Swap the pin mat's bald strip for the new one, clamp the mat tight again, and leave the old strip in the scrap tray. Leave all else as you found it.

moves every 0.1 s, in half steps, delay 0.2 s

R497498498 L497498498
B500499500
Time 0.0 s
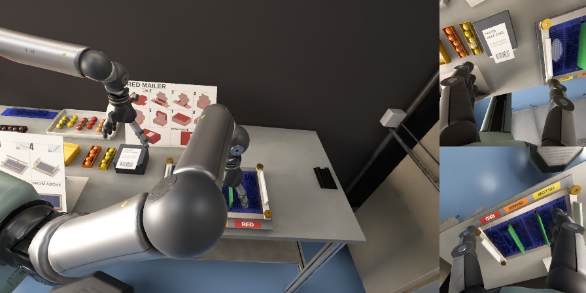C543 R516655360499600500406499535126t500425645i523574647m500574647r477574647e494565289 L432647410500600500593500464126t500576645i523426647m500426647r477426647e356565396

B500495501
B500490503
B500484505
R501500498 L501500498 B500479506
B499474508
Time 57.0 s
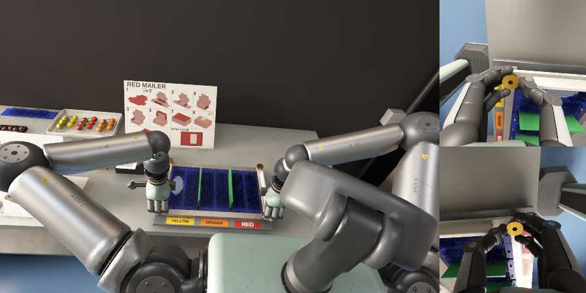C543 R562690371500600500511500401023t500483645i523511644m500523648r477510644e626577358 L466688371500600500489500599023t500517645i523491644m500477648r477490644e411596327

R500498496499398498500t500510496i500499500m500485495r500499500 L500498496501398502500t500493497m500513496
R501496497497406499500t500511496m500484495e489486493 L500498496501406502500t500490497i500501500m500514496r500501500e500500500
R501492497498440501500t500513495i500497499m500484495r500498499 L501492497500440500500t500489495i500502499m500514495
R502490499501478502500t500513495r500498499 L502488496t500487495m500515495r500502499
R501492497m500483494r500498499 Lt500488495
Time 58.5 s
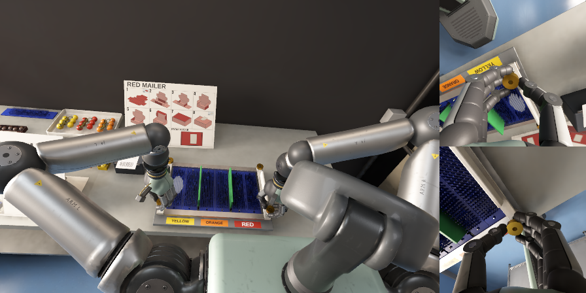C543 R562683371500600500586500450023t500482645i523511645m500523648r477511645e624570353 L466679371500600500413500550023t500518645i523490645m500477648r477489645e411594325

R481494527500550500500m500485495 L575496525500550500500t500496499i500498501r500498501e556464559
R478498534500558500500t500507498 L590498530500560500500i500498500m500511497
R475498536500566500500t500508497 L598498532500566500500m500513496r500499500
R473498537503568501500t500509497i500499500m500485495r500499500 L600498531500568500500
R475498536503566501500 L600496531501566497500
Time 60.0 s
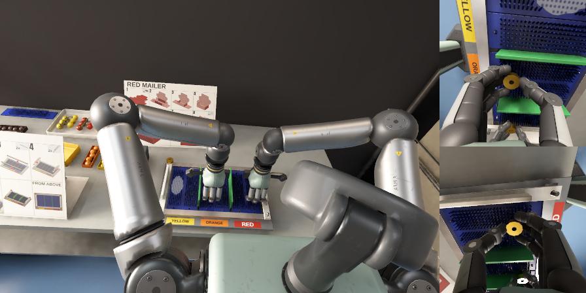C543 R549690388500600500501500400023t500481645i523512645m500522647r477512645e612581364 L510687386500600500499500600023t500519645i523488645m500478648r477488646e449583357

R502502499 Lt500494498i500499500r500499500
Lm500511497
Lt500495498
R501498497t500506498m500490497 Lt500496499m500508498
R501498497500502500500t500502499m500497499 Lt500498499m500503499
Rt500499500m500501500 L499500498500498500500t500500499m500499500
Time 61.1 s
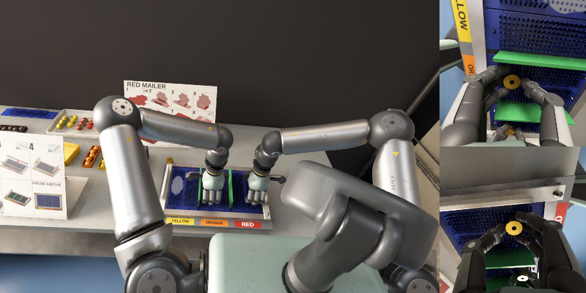C543 R549692388500600500499500400027t500479646i523513645m500524648r477513645e612582365 L510691386500600500498500600027t500521645i523487645m500477648r477486646e449586358

R503444510501532502500t500493499i500510501m500505499r500511501e510476485 L500456500t500507500i500490501m500495499r500490501
R509458523501560502500i500509501m500502499r500509501e506492494 L492458507500496500500t500505500i500491501m500498499r500492501
R511478531503584501500i500506501m500499499r500506501e505510504 L484466516500488500500m500501499r500495500
R512492535503594501500t500499500e503520512 L473480525498482501500
R513498537502598499500m500498500e499524514 L462490534499476503500m500502500
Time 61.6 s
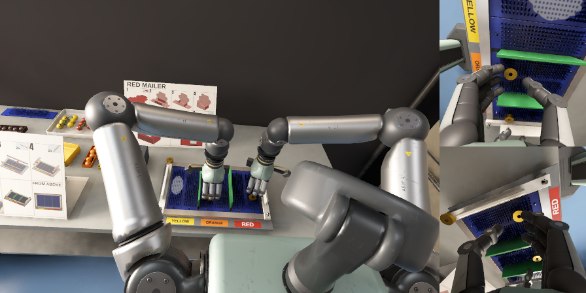C543 R551680392500600501466501406038t500473645i523523646m500528647r477524646e614577361 L509681387500600500496500600038t500527645i523476646m500472647r477476647e448582355

R513500537502598499500e495524515 L455496541499470503500t500500499r500499500
R512500535503596498500e492524514 L451498543498468504500
R512498535503598498500e485512509 L451496546498468504500
R514500536503600498500e481506507 L451498546499466503500
R513500537503598498500e475502505 L452498545499468503500
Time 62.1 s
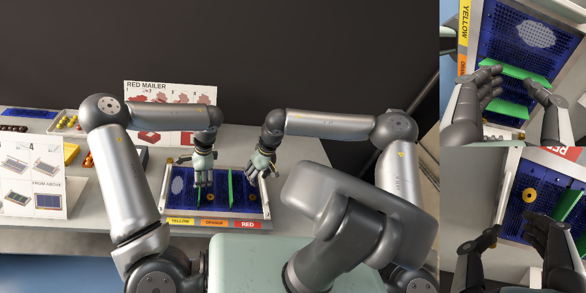C543 R554679403502600502404503471036t500472645i523525647m500526647r477526647e614583365 L497679398498600497470502595037t500528645i523474646m500474647r477474646e445582354

R513500537502598499500e474508506 L448498545498466501500
R513498537502598499500e475512508 L451498546498466501500
R514498536501598497500e473514509 L451498546498468504500
R514498536499600498500e471516510 L452498548498468504500
R513500537500600500500e473516509 L452500548498466501500
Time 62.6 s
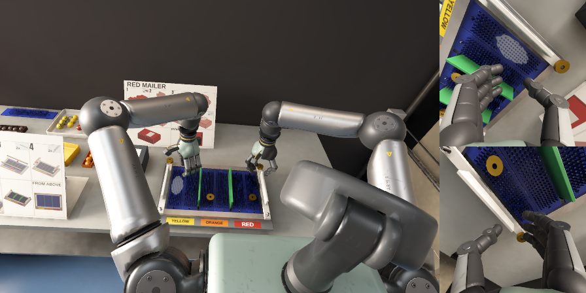C543 R557680413505600499420505560036t500472645i523525647m500526647r477526647e609584366 L483679411499600495442503581036t500528645i523474646m500474647r477474646e444585355

R514500536499596498500e472524512 L453498542498468501500
R514498536499596498500e472526512 L455496538498470501500
R513498534499592498500e471524510 L464498533498476501500
R511498531500584500500e477526512 L470498527499480503500
R511498522500562500500 L481498518501486502500
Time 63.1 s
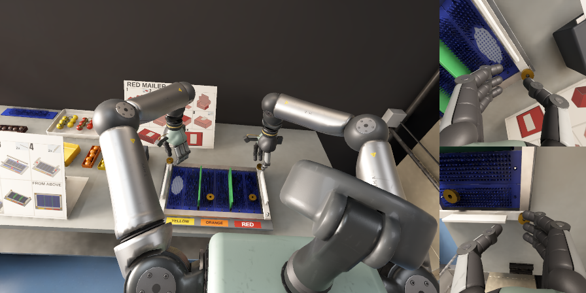C543 R561680424503600492501508600036t500472645i523525647m500526647r477526647e602589369 L470679424500600492420505560036t500528645i523474646m500474647r477474646e448589360

R509500511500540500500 L488496512501490502500
R504498502500520500500 L495496503
R502498499500506500500
hold
hold
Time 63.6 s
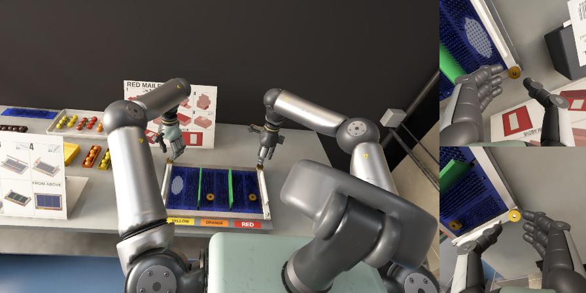C543 R562680429500600491543508590036t500472645i523525647m500526647r477526647e600593370 L466679429500600491415504552036t500528645i523474646m500474647r477474646e452591362

R502514496t500502500i500499500m500498500r500499500 L502512499t500499500i500501500m500502500r500501500
R502530499t500504499i500498500r500498500 L502528499t500498500
R500542500t500501500i500499500r500499500 L502538499t500491498i500505499m500505499r500505499
R500542500t500501500 L500538500t500500501i500500501m500501500r500500501
R501536497 L501534497t500493498i500504499m500504499r500504499
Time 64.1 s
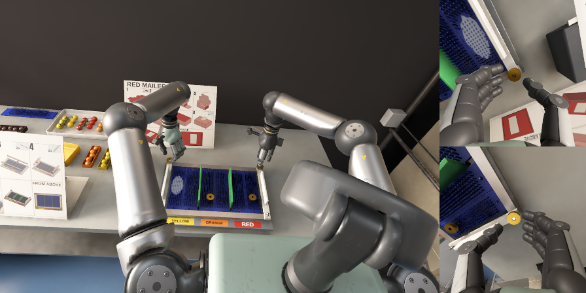C543 R562683429500600491543508590034t500473645i523525646m500525647r477525647e600596371 L466682429500600491415504552035t500527645i523475646m500475647r477475646e452593363

R501524497 L502522496t500502501i500499500m500499500r500499500
R502512496 L501510495i500499500r500499500
Lt500503501
hold
hold
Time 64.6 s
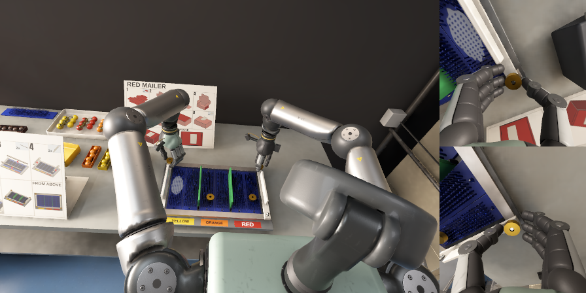C543 R562692430500600491542508590032t500474645i523524646m500524647r477524647e600601373 L465690429500600491415504552030t500525645i523477646m500477646r477476646e450597364

Rt500502500i500499500m500498500r500498500 Lt500498500i500501500m500501500r500501500
Rt500505500i500495500m500495500r500495500 Lt500495500i500505500m500504500r500505500
Rt500508500i500492500m500491500r500492500 Lt500491500i500508500m500508500r500508500
Rt500502500i500490500m500495500 Lt500495500m500506500
Rt500499500i500495500m500499500r500495500 Lt500491497i500502499m500502499r500502499
Ri500496500r500495500 Lt500479490i500507496m500509496r500506496
Rt500516494i500495498m500491497r500494498 Lt500467482i500513494m500516493r500513494
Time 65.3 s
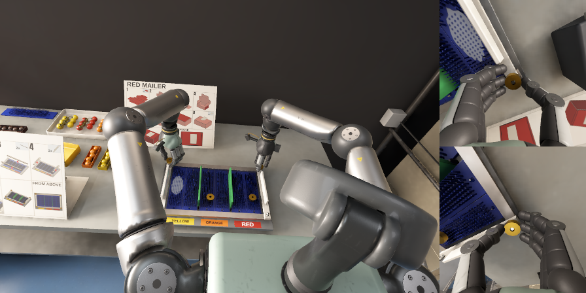C543 R562692429500600491542508590025t500477645i523518647m500520647r477518647e600601373 L465690429500600491415504552025t500523646i523482647m500480647r477482646e450597364

Rt500531486i500488495m500484494r500488495 Lt500466480i500514494m500519492r500514494
R501498495500498500500t500539478i500483492m500477491r500483492 L507496496499498498500t500466481i500512496m500524491r500512496
R503496493501488502500t500536479m500476490 L507494496500488500500t500469482m500527490
R503496493502476503500t500534480m500471488r500493497 L504494495499476503500m500528490
R505496497502460503500i500497499m500467486r500501501 L504496495500460504500t500470483i500502500m500530489r500502500
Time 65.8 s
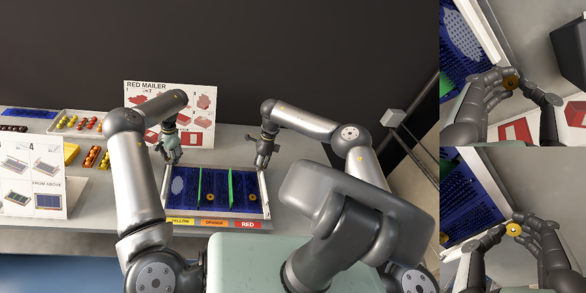C543 R561692429500600490542509590022t500480644i523508644m500520647r477508644e600600373 L464690429500600491415504552022t500516643i523495641m500477646r477495641e450598364

R506496499500442504500t500530482m500465486r500504503e485484495 L506496494501442506500i500502500m500531488r500502500
R507496500500418507500i500500501 L506496494501418509500m500532487e502510503
R508496502499400510500t500529483i500501501m500466486 L508496493500402512500e508504505
R507496503499392510500e487498498 L509496495500392512500e507500503
R507496503499392510500t500527485m500467487 L510498497502392511500e504504502
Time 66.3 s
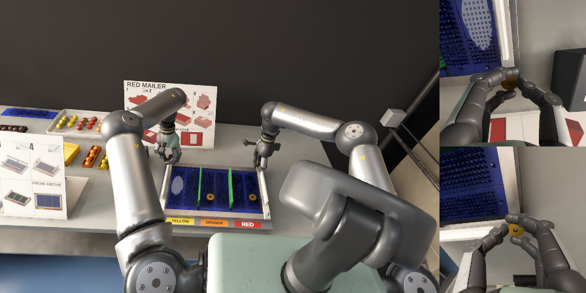C543 R561692428501600492497508600021t500485643i523497639m500524647r477501641e601596371 L464690429501600491400501507021t500514643i523501639m500475647r477500639e449600364

R505496504498392508500t500526486i500502501m500468488r500496498e488506503 L508498498502392511500t500472484e507502503
R503498505500392507500t500525487m500469488r500497498e487514505 L508498498500394512500e508502505
R501498506498390508500e486510504 L509498499500392512500e512504504
R500498504499390510500m500470488e485508502 L507498500500390512500t500472485i500499501m500532488r500499501e513502506
R499496505501392509500e487506501 L507498500500392512500e513504506
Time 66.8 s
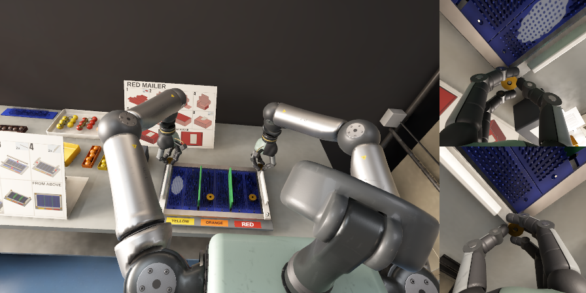C543 R563692428500600492413504549021t500485643i523499640m500524647r477500641e601595371 L465690428501600492441494419022t500515643i523501639m500476647r477501639e448599363

R498498504500400507500e485504502 L505498501499400510500e515502505
R497498502500436504500t500523488m500469488r500501500 L503500501499436505500t500474485i500499500m500530488
R496498500501476502500 L503500501t500475487i500498501m500529489r500498501
Lt500476488
Rt500522489i500501500 Lt500477488i500498501m500528490r500498501
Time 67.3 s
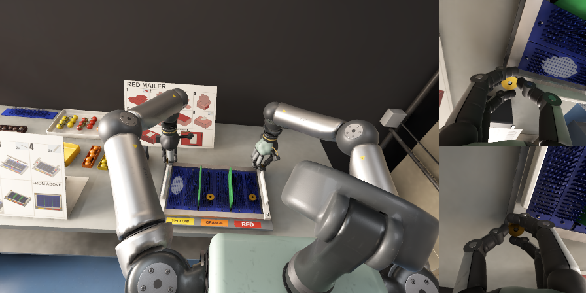C543 R563692429500600492406497465021t500486643i523499640m500524648r477500640e600595371 L466689428500600492525492404022t500515644i523501640m500476647r477500640e448599363

Rt500517492m500476491 Lt500482492m500522493
R493496497500500500500t500506498i500501500m500491498 L498498501t500494498i500500499m500508499r500501500
R492494495500504500500t500499500i500499500m500500501 L499498503500504500500t500500499i500501500m500500501r500501500
R492494495500508500500i500501500m500501500r500501500 L499496503500508500500t500500499i500500499m500499500r500500499
R492494495500514500500t500501499 L499494503499516498500t500499499i500499500m500498500r500499500
R494492494501534497500t500502499i500502500m500502499r500502500 L499492503501534497500t500498499i500498500r500498500
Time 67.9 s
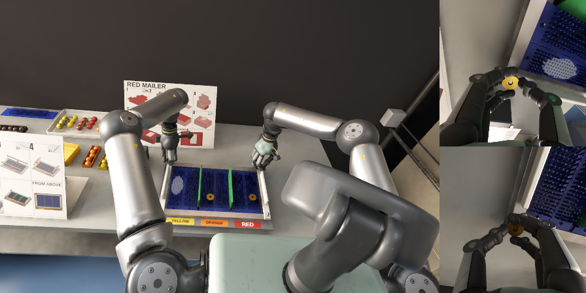C543 R563692429500600492407497464024t500483644i523500640m500524648r477500640e600595371 L466689428500600492526492404024t500518645i523499640m500476647r477499641e448599363

R495490496500556496500t500501499i500503501m500504500r500504501 L498490501500556496500t500500499i500496501m500496500r500496501e521484504
R495492496501578495500t500496499i500512503m500506499r500512503 L500492500500580493500t500503499i500488503m500494500r500486503e523480503
R496496493500594493500t500494499i500518504m500503499r500517504 L500494500502594492500t500505499i500483505r500481505
R500500496500600493500t500494500i500518505m500500499r500517505e494518506 L499498498500600493500t500504499i500484504m500498499r500483504
R502500499500602493500i500513503m500497499r500512503e491506501 L501498497499602491500i500488503m500501499r500489503e511500507
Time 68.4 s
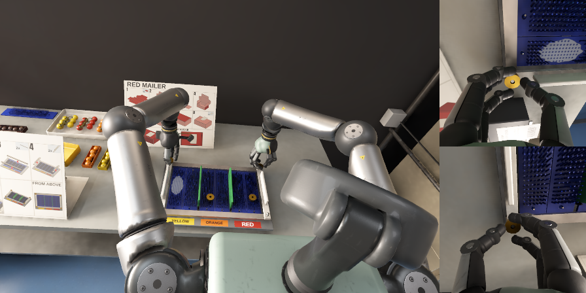C543 R562690429500600492400501506033t500478644i523504641m500528648r477505641e601597372 L466688429500600492483492402033t500523645i523495641m500472647r477494642e450596363

R502498499500602493500t500499501i500507502m500496500r500507502e489504502 L502498496499602491500m500503500
R501498497500602493500t500501501i500504501m500496500r500504501e489506502 L501498497499602491500t500500501i500496501m500503500r500497501e506510506
R502498496500604493500e492506502 L502496496499602491500m500503500
R503498498500602493500e492506502 L501498495499600491500m500503500e508506505
R503500498500602493500 L502498496501602490500m500503500e503510505
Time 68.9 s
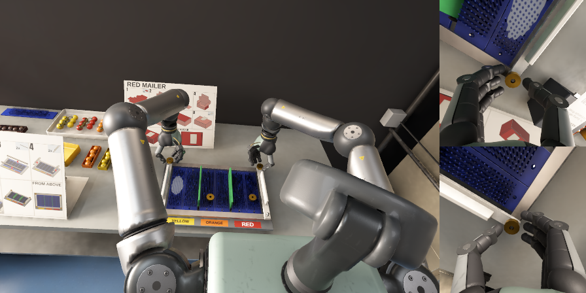C543 R561690429500600492448507585035t500473645i523523646m500526647r477523646e600598372 L465688429500600492409497459037t500527644i523478646m500472647r477477646e451594363

R502502496500596493500 L501502497500596493500
R502506496500572493500e494518506 L502504496500572496500e510506506
R502508496500546496500 L502506496500546496500i500499500
R502504496501524497500 L501504497501524497500
Le504512507
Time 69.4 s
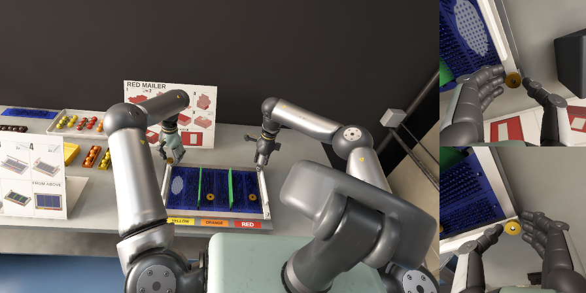C543 R561691429500600492533508594033t500474645i523524646m500524647r477524646e601601373 L466689429500600492410503543033t500526645i523477646m500475647r477477646e451594363

L502498496
hold
R502498496501498502500t500502500i500499500m500498500r500499500 L501498497500498500500t500498500i500501500m500502500r500501500
R501498495501496502500t500505500i500495500m500495500r500496500 L501498497500496500500t500494500i500504500m500505500r500504500
R501498495500492500500t500505500m500495500 L501498497500492500500m500505500
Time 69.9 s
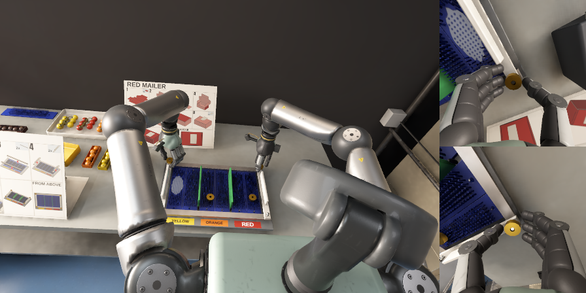C543 R561692429501600492543507590033t500474645i523524646m500524647r477524646e601602373 L466690429500600492415504552033t500526645i523476646m500475647r477477646e450595363

R500498496500490500500t500505500i500495500m500495500r500496500 L499498498501490502500t500494500i500504500m500505500r500504500
R500498496499490503500t500505500i500495500m500499500r500496500 L499498498501490502500t500500499i500504500m500505500r500504500
R500500493499486503500t500501499i500501500m500498499r500501500 L499496498499486503500i500504500m500501499r500504500
R500500493501476502500t500514494i500494498m500490497r500494498 L499498498499476503500t500497499i500499500m500502499r500499500
R501500495499456503500t500526487i500488495m500482494r500488495 L499498498500456504500t500483494i500505498m500510497r500505498
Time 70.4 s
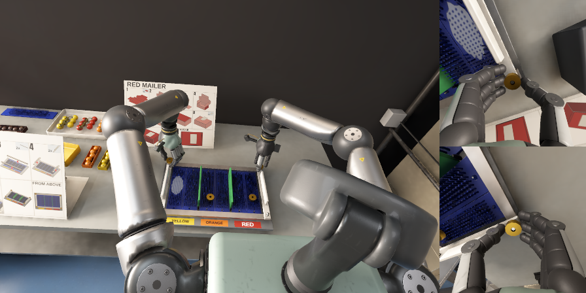C543 R561692429500600492537507592025t500478645i523519646m500522647r477520646e602602373 L465690429500600492412504547025t500522645i523480646m500479647r477481646e450596363

R502498496499436505500t500532482i500483493m500477491r500483493 L500498496500436504500t500470486i500512495m500517494r500513495
R503498498500416507500m500475491e490482494 L500498496501416506500t500463479i500518493m500524491r500519493
R503498501501406509500t500528485m500474491r500493498 L503498493501406509500t500467480m500525490r500514494
R503496501501400509500t500525487i500499500m500474491r500499501 L508498493501400509500t500471484i500507498m500528490r500507498e506506506
R501496502501398509500t500522489i500502502m500475492r500502502 L510498497501400509500t500477488i500499501m500524493r500499501e510500506
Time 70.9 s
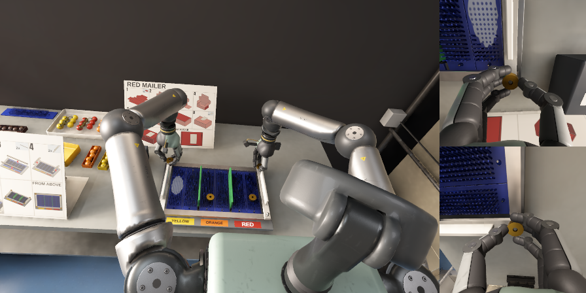C543 R561692428500600492497508600022t500484643i523505641m500524647r477506641e602598372 L464690429500600492400501507022t500517644i523489643m500477647r477490644e448599364

R501498502500398507500t500519491i500504503m500480494r500504502e486500499 L511496498501400509500t500482492i500495503m500522494r500495503e511502507
R499498503500396507500t500517493i500504502r500504502 L509498499501400509500t500485494i500494503m500520495r500493503e513500506
R498498501498398508500t500515494i500504502r500504502e489506502 L509498499501400509500t500488495i500494503m500518496r500493503e513502506
R498498501500398507500t500513495e490512503 L507498500499398510500t500489495i500494502m500515496r500494502e511504507
R497498499500398507500t500512495i500503501r500503501e490508503 L504498500499400510500t500491496i500495502m500513497r500495502e512506509
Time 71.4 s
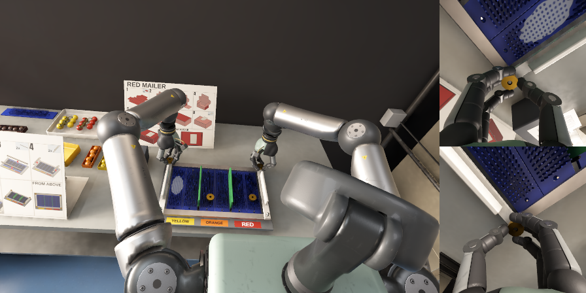C543 R563692428500600493411504546022t500485643i523504642m500524647r477505642e601594371 L464690428501600493445494417023t500516644i523495642m500476647r477496642e447599363

R497498499500404507500t500511496i500503501m500481494r500503501e490506503 L504498500501406509500t500491497i500495501m500512497r500496501e513500506
R496498498500442504500t500510497m500482495 L503498498500442504500t500490496i500498501m500514496
R497498495501478502500i500502501 L503498498501478502500t500487495m500515496r500500499
Rt500510496r500501500 Lt500485494i500502500
Rt500510496m500484494r500501500 Li500502499m500515496r500502500
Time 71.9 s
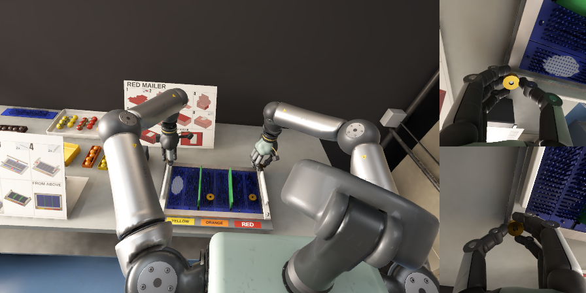C543 R563692429500600493405498468022t500484644i523508643m500524648r477509644e601595371 L465689428500600493522493403024t500518645i523488645m500477647r477489645e447599363

Rt500507497i500501500m500488496 Lt500488495m500512497r500501500
R498498497498502501500t500503499i500501500m500496499 L502498499500504500500t500496499i500499500m500504499r500500501
R497496495498504501500t500500501i500500499m500501500 L500498500499506498500t500501500i500498501m500500499r500499500
R497496495500508500500t500499500i500501500 L500496500499508498500t500501500i500497501m500499500r500498500
R495496496500516500500m500501500r500501500 L500494500500516500500t500501500r500498500
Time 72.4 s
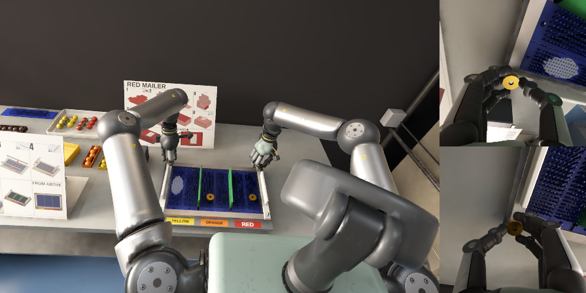C543 R562692429500600493406498465024t500482644i523510644m500523648r477511644e601595371 L465689428500600493524493403024t500519645i523489644m500477647r477490644e447599363

R497494495499536498500t500500499i500502500m500502500r500502500 L501492502499536498500i500497500m500499500r500497500
R497492495500558496500t500499499i500503500m500504500r500504500 L500490500500556496500t500502499i500496500m500497500r500496500e522486506
R497494495501580495500t500496499i500510501m500505499r500509501 L502492499500578493500t500505499i500492501m500495500r500492501e520480502
R499498494500594493500t500496499i500511502m500502499r500510502 L502494499500592493500t500505499i500492501m500497500r500491502e520482502
R501500497500602493500t500496499i500510502m500499499r500508502e491516505 L501498497500600493500t500504499i500493501m500500499r500492502e514496503
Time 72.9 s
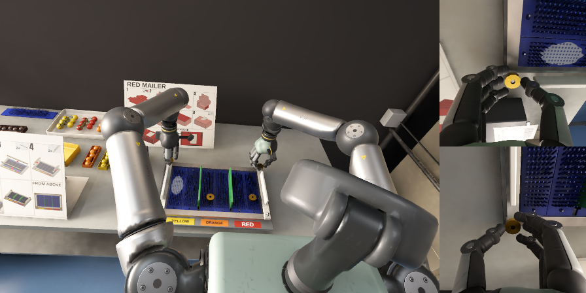C543 R562690429500600493400500498031t500477645i523512644m500526648r477513644e601596371 L465688429500600492490492401031t500523646i523484645m500475647r477486644e449597363

R502500499500602493500t500498500m500497500r500505502e489508502 L501500497499600491500t500501500m500502500
R502498499500602493500i500503501m500497500r500503501e491502501 L502500496499602491500m500503500r500497501e509504504
R501498497501600495500e491502501 L502496496500600493500t500499500e505506504
R502498496501598495500e495506503 L501498495500598493500
R502498496500600493500i500501500r500501500e492508502 L502498496499600491500e506506506
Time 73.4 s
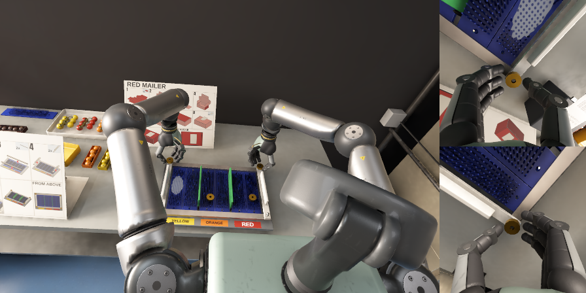C543 R561690429500600493441506580034t500473644i523523646m500525647r477523646e601598372 L466688429500600493413496451035t500527645i523477646m500475647r477477646e451594363

R503500498500600493500 L502498496499600491500e504512507
R503502498500596493500 L500502496500596493500
R503506498500574496500 L501504497500572496500e506510506
R502508496501548497500 L502506496501546497500
R501504497502522499500 L502506496499524498500
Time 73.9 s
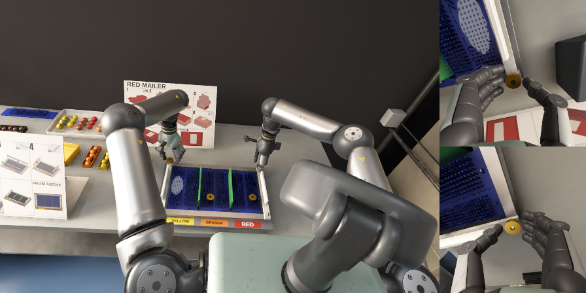C543 R561691429500600492528507596034t500473645i523524646m500525647r477524647e602601373 L465689429500600492408503539033t500526645i523477646m500476647r477476647e451593363

R500500496500506500500
R502498496
hold
hold
hold
R501500495500496500500t500503500i500497500m500495499r500497500 L501498497500496500500t500497500i500502501m500504500r500504500
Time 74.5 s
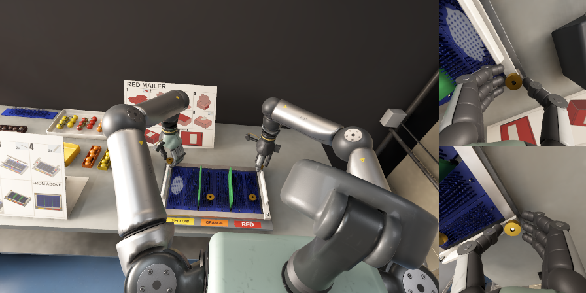C543 R561692429500600492543507590034t500473645i523524646m500525647r477524647e602603374 L466690429500600492415504552033t500526645i523477646m500476647r477476647e451595363

R501500495500492500500t500506500i500496500m500494499r500495500 L499498498500492500500t500495500i500504501m500505500r500505500
R500498496501490502500t500504500i500496500m500494500 L499498498501490502500m500505500r500505500
R500498496501490502500t500504500i500496500m500500501r500495500e495496499 L499496498501490502500t500495500i500506500m500505500r500505500
R500498493501484502500t500504500i500496500m500501500r500496500 L499496498501486502500t500495500m500501500
R500498493501476502500t500499500i500496500m500500499 L499498498501476502500t500487495i500507497m500508497r500506497
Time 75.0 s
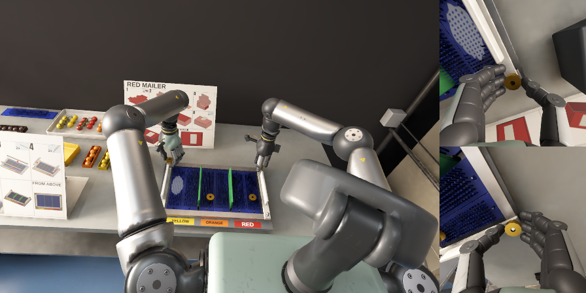C543 R561692429500600492538507592027t500477645i523521646m500522647r477520647e602603373 L465690429500600492412504548027t500523645i523479647m500479647r477480647e450595363

R501498495499456503500t500512496i500495498m500489497r500494498 L499498498502456503500t500474488i500513495m500517494r500513495
R502498496500436504500t500524488i500489495m500481494r500488495 L500498496500436504500t500468482i500515493m500522491r500516493
R502498496500418507500t500525488i500489496m500481494r500488495e490482494 L501496495500418507500t500473485i500511495r500511495
R503498498500404507500t500524488i500491497m500480493 L506496494501404509500t500475487i500506498m500525491r500506498
R503496498500398507500t500525487i500495498m500477492r500495498 L509496495501398509500t500480490i500501501r500500501e505508504
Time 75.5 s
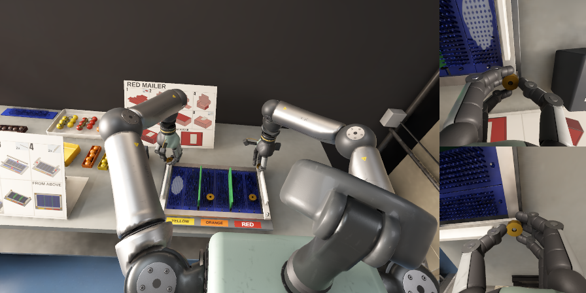C543 R561692428500600493505507600024t500482644i523514644m500523647r477512645e603600373 L464690429500600493401501516022t500517643i523493643m500477647r477493642e448597363

R503496501500400507500t500527485i500496498m500475491 L507496496501400509500t500482492i500498502m500524492r500498502e509500504
R503496501501398509500t500528485i500496498m500473490r500496499e489496497 L508496498501398509500t500484493i500497502m500520494r500497502e507504508
R501496502501398509500t500526487i500498500m500473491r500499500e494504501 L507498496501398509500t500486494i500496502m500518495r500496502e509504507
R499496503500396507500t500523489i500500501m500474492r500498500e490508503 L506498499501398509500t500487495i500496502m500517496r500496502e510502506
R498496501501398506500t500520491i500502502m500475492r500500501e488506503 L506498499501400509500t500489495i500496501m500516496e513500506
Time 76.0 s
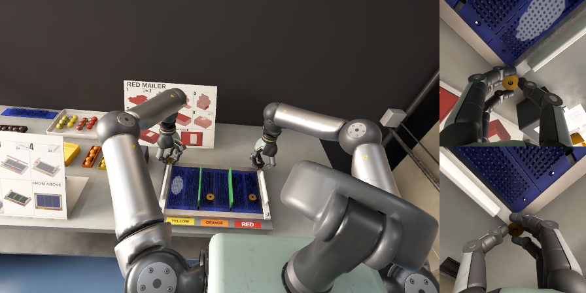C543 R563692428500600493416504555022t500485643i523503640m500524647r477503641e602594371 L465690428500600493437495423023t500517644i523496642m500477647r477496642e447600363

R496498500500398507500t500516493i500503502m500478493r500502501e488508503 L505498497500398507500t500489496i500497501r500497501e513502506
R496498500499404505500t500514494i500504502m500480494r500504502 L505498497500404507500t500490496i500497501m500513497r500497501e511504507
R496498498500440504500t500511496i500505502m500482495r500505502e488504503 L503498498500440504500m500515496
R495498496501478502500t500509497m500483495r500505502 L502498496499478503500t500490496
Ri500504501m500482494
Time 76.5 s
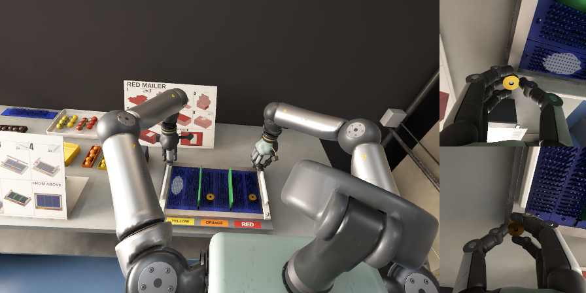C543 R563692429500600493404498474022t500485643i523505643m500525648r477504642e601594371 L465689428500600493516493402023t500518645i523492644m500478647r477492644e447599363

Rt500509497 Lt500488496i500501500m500516496r500501500
Rt500507497m500487496r500501500 Lt500491497m500512497
R497498495500502500500t500502499i500499500m500496499r500499500 L502498499499504498500t500497499i500501500m500504499r500501500
R497496495500504500500t500501500m500501500r500499500 L502496499499506498500t500501500i500499500m500499500r500499500
R495494496500508500500t500500499i500499500r500500499 L500496500500508500500i500498500r500498500
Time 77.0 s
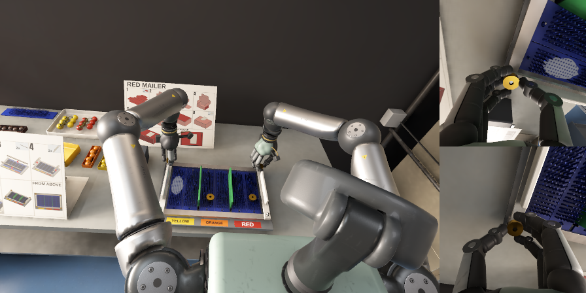C543 R563692429500600493407498464024t500483644i523510644m500524648r477508644e601594371 L465689428500600493525494403024t500519645i523491644m500478647r477492644e447599363

R495494496500516500500t500500499i500501500m500502500r500501500 L500494500500514500500t500500499m500499500
R495494496500536500500t500501499m500502500r500502500 L500492500501534497500t500500499i500498500m500499500r500498500e516488504
R497492495501558497500t500500499i500504500m500504500r500504500 L500490500500556496500t500502499i500496500m500497500r500496500
R498494497500580496500t500496500i500510501m500505500r500510502 L502492499500578493500t500505499i500490501m500495499r500490501
R498496497499596494500t500495500i500511502m500502499r500513502 L502496499500594493500t500505500i500489502m500497500r500489502
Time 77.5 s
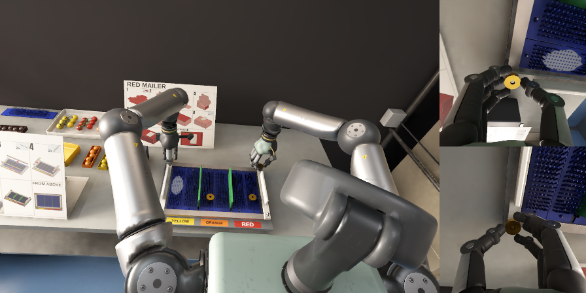C543 R562691429500600493401499484030t500478645i523510644m500526648r477509644e601595371 L465689429500600493504493400029t500522645i523489644m500476647r477490644e448598363

R501500497500602493500t500495500i500510502m500499499r500511502e493514504 L501498497500600493500t500505500i500491502m500500499r500490502
R501500497500600493500m500496499r500508502e493500500 L501498497500598493500t500502500i500494501m500502500e511496503
R502498496500602493500t500499500i500504501e494504501 L501498495500602493500t500500501m500503500e508506505
R503498498501600495500t500501501e495508503 L501498495500600493500t500499500m500502500r500498500e506508506
R503498498501600495500t500502500e494502501 L502498496499600491500
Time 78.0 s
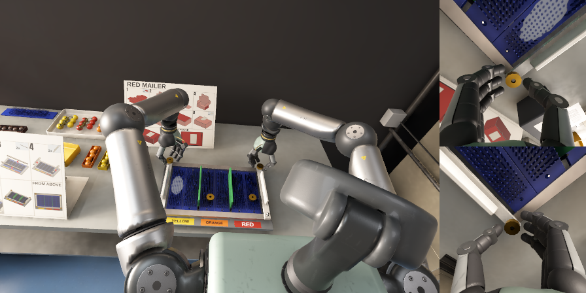C543 R561690429500600493426505568036t500473645i523522646m500527647r477522646e602598372 L465688429500600493424496435036t500527645i523477646m500474647r477478646e450594362

R503498498500602493500t500501500m500499500r500501500 L503498498499602491500t500499500e509506507
R502500499501600495500e494516506 L502498496500598493500
R503504498501598495500e496514505 L500502496501596495500e506508506
R502504496500572496500 L501504497500572496500
R502506496501544497500 L501506497499546498500
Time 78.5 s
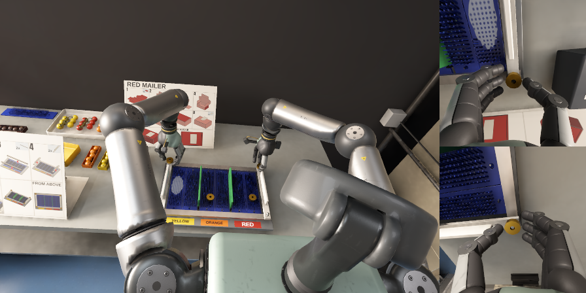C543 R561690429500600493514507599033t500474645i523524647m500525647r477524647e602599372 L465688429500600493403502524034t500526645i523476646m500475647r477476646e450593362

R501504497502522499500 L502504496500522500500e504512507
L502500496502506499500
R502498496500500500500
L501498497500500500500
hold
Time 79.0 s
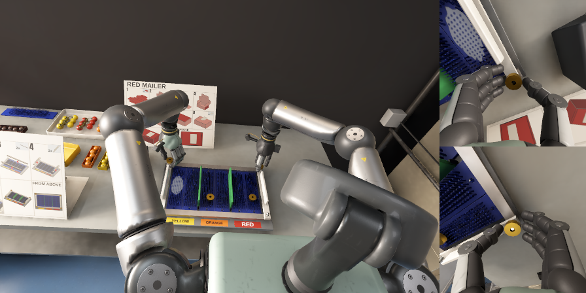C543 R561692429500600494543506590033t500474645i523524647m500525647r477524647e603601373 L465690429500600493415504552033t500526645i523476646m500475647r477476646e449595363

Rt500502500i500498500m500498500r500498500 Lt500498500i500501500m500502500r500501500
R501500497500496500500t500505500i500495500m500494500r500495500 L501498497500496500500t500495500i500504500m500505500r500504500
R500500496500492500500r500495500 L499498498500492500500t500495500m500505500
R500498493500492500500t500505500i500495500m500494500r500495500 L499498498501490502500t500495500i500504500m500505500r500504500
R500498493501490502500t500505500i500495500m500499499r500495500 L501498497501490502500t500498500i500504500m500502500r500504500
